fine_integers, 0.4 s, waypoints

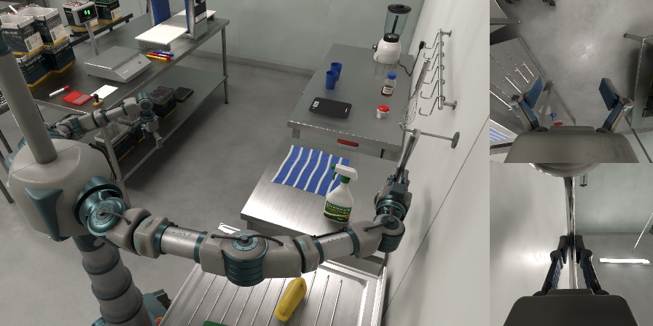R 635 -656 451, 95 32 -1, -32 95 0, 12. L 478 379 93, 0 0 -100, 0 100 0, 96. Base. Camera -142 -854 1079, 54 54 -65, 71 -71 0
63463,-65590,45134,-2580,15624,2493,1231,47786,37931,9297,1,-31393,-4,9599,0,0,0

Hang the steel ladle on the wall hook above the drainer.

63425,-65583,45090,-2574,15633,2499,4047,47773,37941,9299,2,-31406,13,9600,17,-8,5
